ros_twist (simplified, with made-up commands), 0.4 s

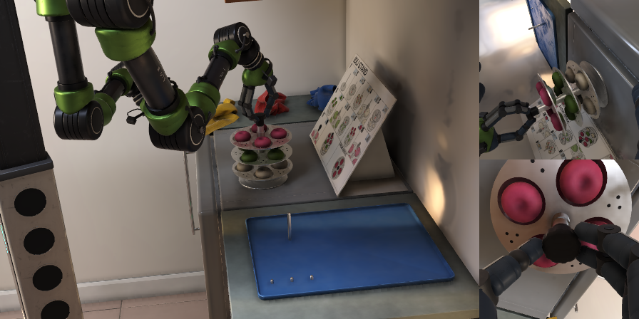R 539 121 1048, 0 0 -100, -99 -14 0, 25, tips 0 -21 145, 12 22 147, -12 21 146. L 345 299 986, 18 -92 -35, 30 39 -87, 126, tips 0 75 145, 12 -74 147, -12 -74 147. Base. Camera -230 -1378 1704, 38 82 -42, 89 -45 -7

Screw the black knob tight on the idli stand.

right_twist: {linear: {x: -0.002, y: -0.002, z: -0.001}, angular: {x: -0.01, y: 0.01, z: -1.17}}
right_gripper: {position: 0.011}
right_thumb: {thumb_x: 0.000, thumb_y: -0.003, thumb_z: -0.001}
right_index: {index_x: 0.000, index_y: 0.000, index_z: 0.000}
right_middle: {middle_x: 0.000, middle_y: 0.000, middle_z: 0.000}
left_twist: {linear: {x: 0.000, y: 0.000, z: 0.000}, angular: {x: 0.00, y: 0.00, z: 0.00}}
left_gripper: {position: 0.126}
left_thumb: {thumb_x: 0.000, thumb_y: 0.000, thumb_z: 0.000}
left_index: {index_x: 0.000, index_y: 0.000, index_z: 0.000}
left_middle: {middle_x: 0.000, middle_y: 0.000, middle_z: 0.000}
cmd_vel: {linear: {x: 0.000, y: 0.000}, angular: {z: 0.000}}
